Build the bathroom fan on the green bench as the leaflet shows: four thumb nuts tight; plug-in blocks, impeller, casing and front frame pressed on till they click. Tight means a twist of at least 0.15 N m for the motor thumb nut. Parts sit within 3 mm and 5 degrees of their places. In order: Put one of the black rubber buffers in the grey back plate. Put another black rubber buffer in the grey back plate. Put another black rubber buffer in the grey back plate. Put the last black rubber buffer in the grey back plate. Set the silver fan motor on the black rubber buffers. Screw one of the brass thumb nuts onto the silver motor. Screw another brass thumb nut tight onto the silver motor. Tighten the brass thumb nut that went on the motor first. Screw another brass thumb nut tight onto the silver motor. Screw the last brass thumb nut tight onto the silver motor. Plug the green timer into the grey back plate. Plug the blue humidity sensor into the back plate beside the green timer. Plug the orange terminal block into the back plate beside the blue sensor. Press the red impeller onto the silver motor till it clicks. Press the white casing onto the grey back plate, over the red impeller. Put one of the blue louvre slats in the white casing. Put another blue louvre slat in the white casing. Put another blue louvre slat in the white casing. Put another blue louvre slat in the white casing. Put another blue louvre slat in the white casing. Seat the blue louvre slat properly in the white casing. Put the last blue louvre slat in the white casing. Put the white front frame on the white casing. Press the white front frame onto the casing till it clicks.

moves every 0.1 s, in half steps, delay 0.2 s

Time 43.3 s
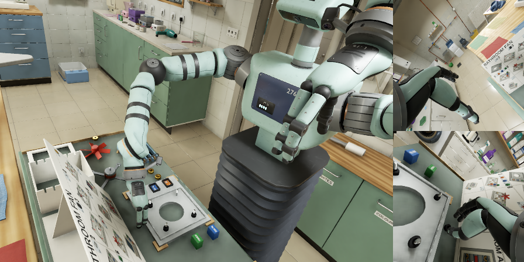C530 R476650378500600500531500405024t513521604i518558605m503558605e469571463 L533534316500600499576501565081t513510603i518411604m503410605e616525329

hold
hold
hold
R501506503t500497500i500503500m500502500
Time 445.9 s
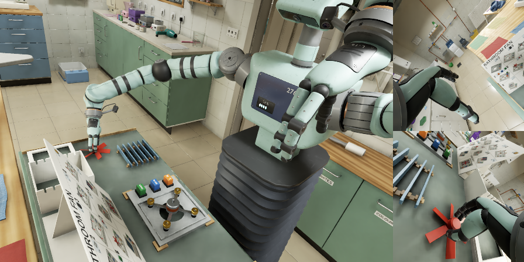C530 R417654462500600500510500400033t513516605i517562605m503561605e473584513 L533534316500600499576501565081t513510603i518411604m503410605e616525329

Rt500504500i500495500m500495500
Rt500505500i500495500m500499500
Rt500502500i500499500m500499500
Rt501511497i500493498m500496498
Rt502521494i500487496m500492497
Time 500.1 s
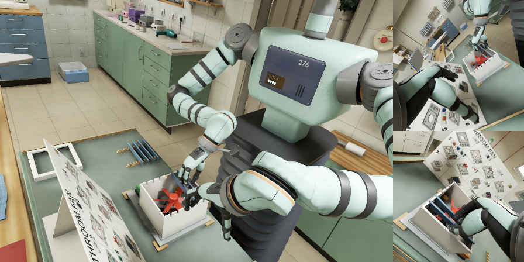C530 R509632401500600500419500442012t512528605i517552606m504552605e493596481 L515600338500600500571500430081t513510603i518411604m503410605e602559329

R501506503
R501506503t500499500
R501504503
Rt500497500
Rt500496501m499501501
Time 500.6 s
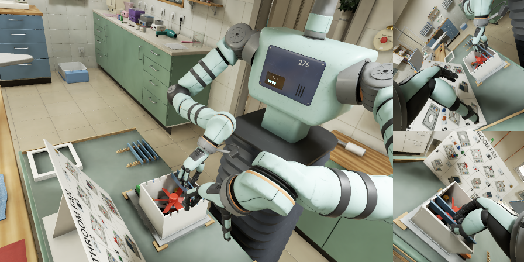C530 R509634401500600500419500442009t513529604i517552606m504551605e493596481 L515600338500600500571500430081t513510603i518411604m503410605e602559329

Rm499502501
Rt500495501
Rt500499501i500496500m500499501
Rt500503501i500494500m500496501
Ri500493499m500496500
Rt500505500i500493499m500494500
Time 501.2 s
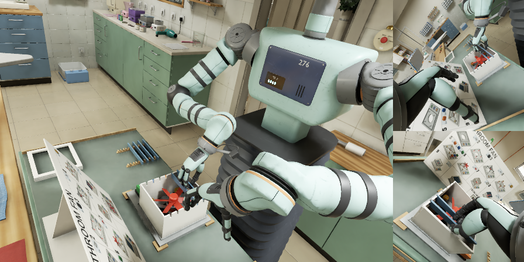C530 R509634401500600500419500442009t512529604i517551606m503550605e493596481 L515600338500600500571500430081t513510603i518411604m503410605e602559329

Rt500506500i500496500m500497500
Rt501505498i500497499m500499499
Rt501509496i500494497m501498498
Rt501511495i499492496m501496497
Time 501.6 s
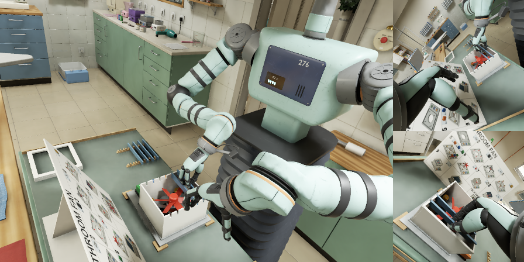C530 R509634401500600500419500442001t512532605i518546606m503546606e493596481 L515600338500600500571500430081t513510603i518411604m503410605e602559329

hold
R502498501
hold
R503498499
hold
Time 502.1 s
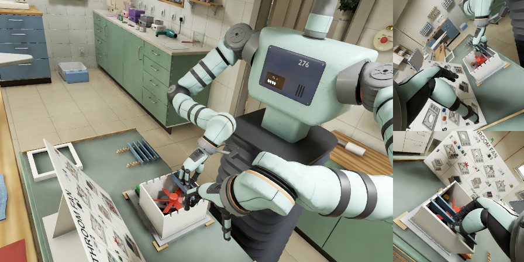C530 R509634401500600500419500442000t513533604i517545605m504546605e493596481 L515600338500600500571500430081t513510603i518411604m503410605e602559329

R503498499
R502500501
R502502501
hold
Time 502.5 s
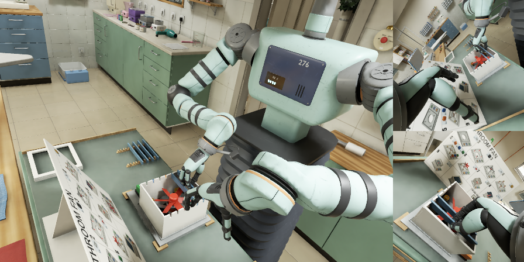C530 R510634401500600500419500442000t512533604i517545605m504545605e493596480 L515599338500600500571500430081t513510603i518411604m503410605e602559329

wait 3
R502502501
R504502500
Rm500498499
hold
hold
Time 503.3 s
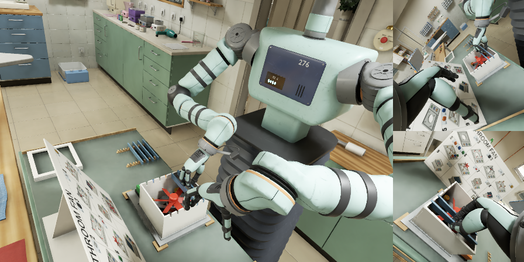C530 R510634400499600499419499442000t512533604i517545605m504545605e493596480 L515599339500600500571500430081t513510603i518411604m503410605e602559329

hold
R502498501t501505499i500496499m500499500
R502496501t501500500i500499500m501500500
R502494501t500499500i500501500m500501500
R502492501t500499500i500502500m500502500
R502488501t500498500m500502500
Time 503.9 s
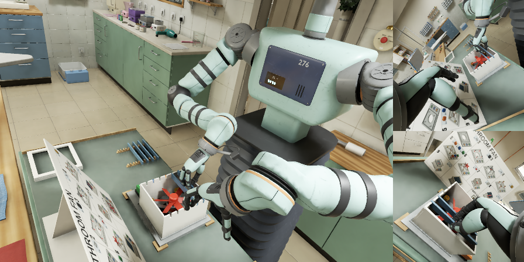C530 R510634400500600500419500442001t512532605i517546606m504546605e493596480 L515600338500600500571500430081t513510603i518411604m503410605e602559329

R502486501t500497500i500503500m500503500e495492496
R501486503i500503500
R501486503
R501488503
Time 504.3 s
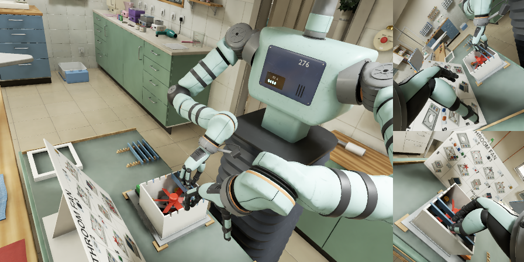C530 R510632400500600500419500442006t512530605i517548606m504548605e493596480 L515599338500600500571500430081t513510603i518411604m503410605e602559329

R501490503m500501500
hold
R501496503
hold
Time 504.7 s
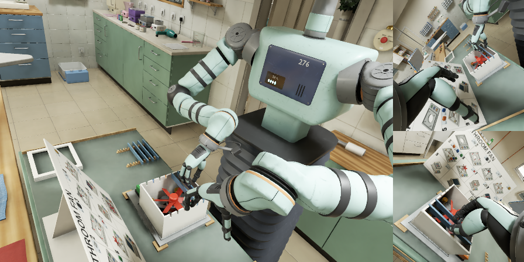C530 R510630400500600500419500442009t512528605i517550606m504550605e493596479 L515600338500600500571500430081t513510603i518411604m503410605e602559329

hold
R498480504t500499500i501501500m499501500
R493464510
R476472531m500501500
R457488553e463474558
R443506569
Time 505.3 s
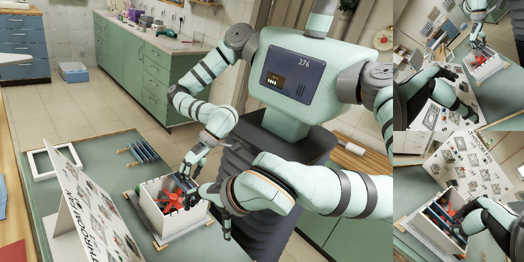C530 R510627401500600500419500442010t512528605i518551606m503551605e493595480 L515600338500600500571500430081t513510603i518411604m503410605e602558329

R437518575
R434522576
R436524577e478448591
R437524575
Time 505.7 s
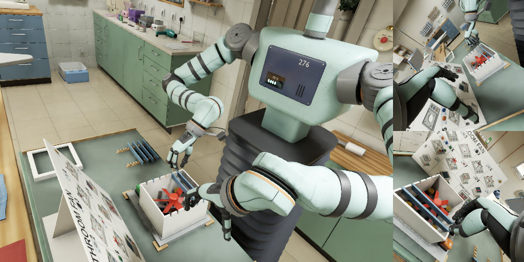C530 R498627414500600499419500442011t512527605i518551606m504552605e485589496 L515600338500600500571500430081t513510603i518411604m503410605e602559329

R437524575
R437522575
R437522575
R437524575e501442557
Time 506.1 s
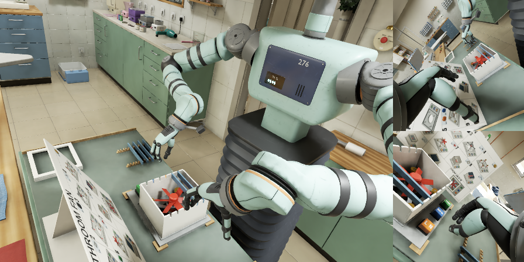C530 R485633429500600500419500442011t512527605i518551606m504552605e482578516 L515599339500600500571500430081t513510603i518411604m503410605e602559329

R437522573
R437522573
R438524571
R448528563
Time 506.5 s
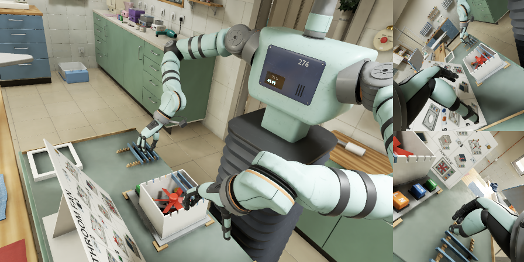C530 R469639447500600500419500442011t512527605i518551606m504552605e483565529 L515599339500600500571500430081t513510603i518411604m503410605e602559329

R459530550
R476530529
R493526512
R501518503
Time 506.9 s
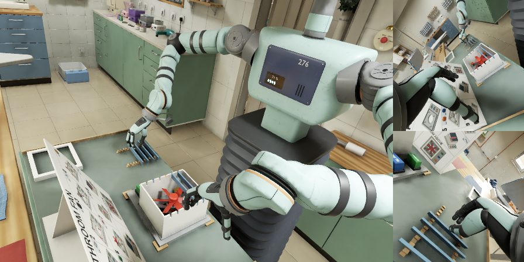C530 R457646460500600500419500442011t512527605i518551606m504552605e485560535 L515599339500600500571500430081t513510603i518411604m503410605e602559329

R502508501
hold
R503498499
hold
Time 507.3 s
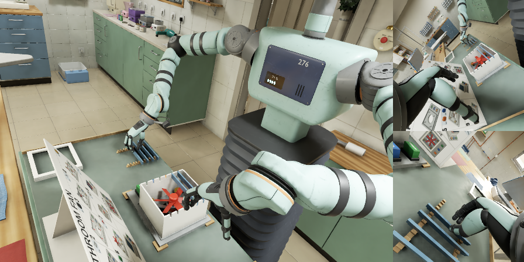C530 R455650462500600500419500442011t512527605i518551606m504552605e486563535 L515599339500600500571500430081t513510603i518411604m503410605e602559329

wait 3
R503496499
hold
hold
R503506499
R502516501
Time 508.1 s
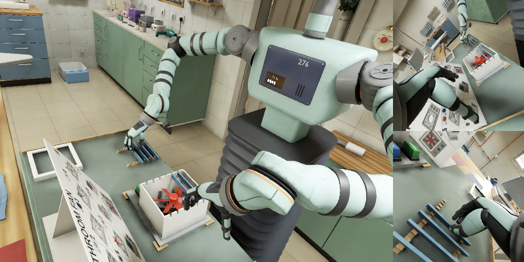C530 R455650462500600500419500442011t512527605i518551606m504552605e486563535 L515599339500600500571500430081t513510603i518411604m503410605e602559329

R502516501
R504512502
R504506502
R502502501
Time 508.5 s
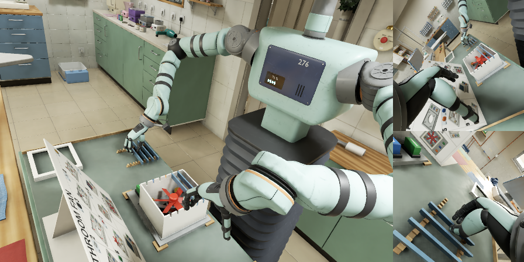C530 R455653462500600500419500442011t512527605i518551606m504552605e486565534 L515599339500600500571500430081t513510603i518411604m503410605e602559329

hold
hold
hold
Rt501506500i500494500m500495500
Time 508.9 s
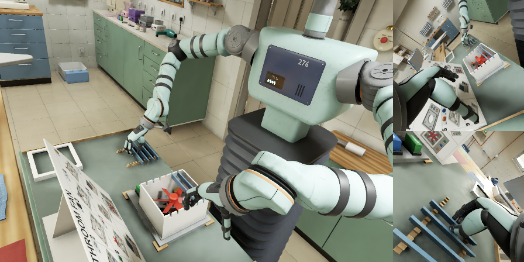C530 R455655462500600500419500442011t512527605i518551606m504552605e487567534 L515599339500600500571500430081t513510603i518411604m503410605e602559329

hold
Rt500506500i499493499m500495500
Rt500505500i499494499m500495500
Rt500500499i500498499m500495500
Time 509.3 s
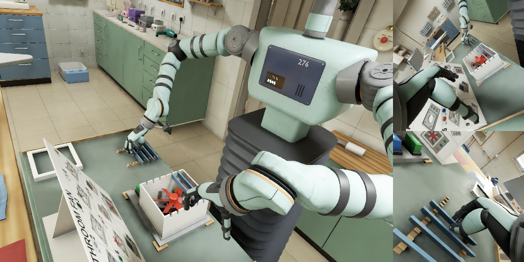C530 R455655462500600500419500442004t513531605i518547606m504548605e487567534 L515599339500600500571500430081t513510603i518411604m503410605e602559329

Rt501504499i500497499m500500499
Rt501510497i500495498m500500499
Rt501514495i499493497m500499498
Ri499492496m500497498
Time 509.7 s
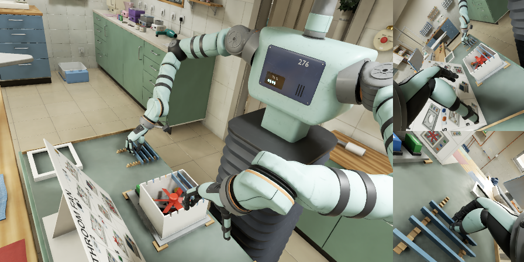C530 R455655462500600500419500442001t513531605i518545606m504545606e487567534 L515599339500600500571500430081t513510603i518411604m503410605e602559329

R503488499i499491497
R506472496t501511496
R514460482
R528454462e486488487
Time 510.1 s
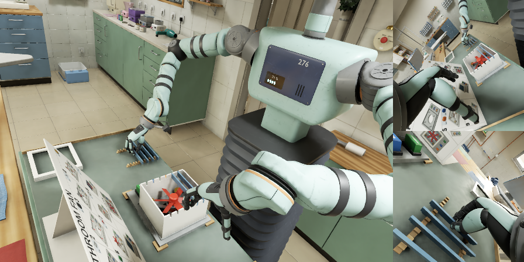C530 R455654462500600500419500442000t513534604i518545606m504546605e486566534 L515599339500600500571500430081t513510603i518411604m503410605e602559329

R539450445e484498478
R548450431e485514469
R552448422e485524460
R554448421e482528451
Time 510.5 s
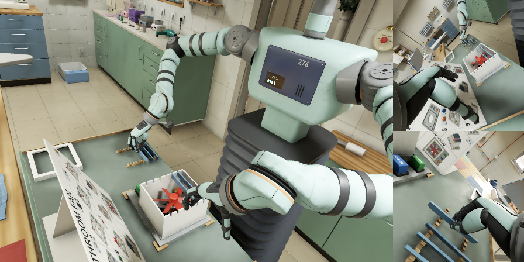C530 R461645454500600500419500442000t512533604i518545606m504546605e484564532 L515599339500600500571500430081t513510603i518411604m503410605e602559329

R555448424e484530443
R555448424e485534434
R553448423e486534426
R553450423e488532418
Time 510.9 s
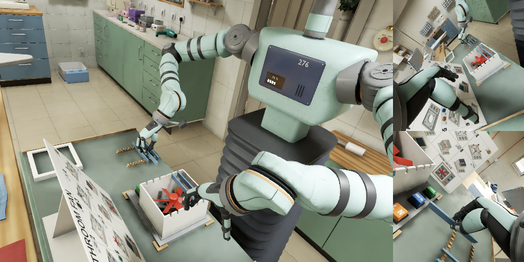C530 R472634437500600500419500442000t512534604i518545606m504546605e481569522 L515600339500600500571500430081t513510603i518411604m503410605e602559329

R553448423
R553448423
R553448423
R553448423
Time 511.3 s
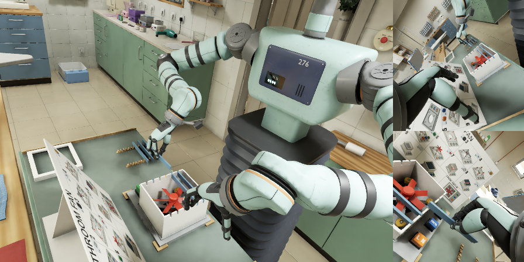C530 R482625422500600500419500442000t512534604i518545606m504546605e478577505 L515599339500600500571500430081t513510603i518411604m503410605e602558329

R553466423e511510396
R553494425
R544524441
R525550467
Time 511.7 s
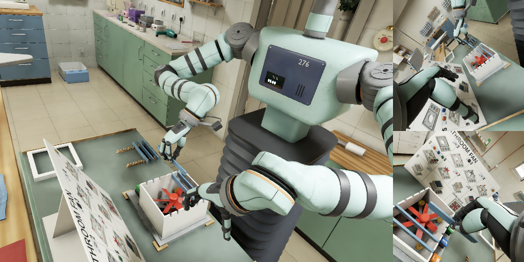C530 R495614403500600500419500442000t512534604i518545606m504547605e480581483 L515600338500600500571500430081t513510603i518411604m503410605e602559329

R508556491
R502544501
R499530506
R500516504
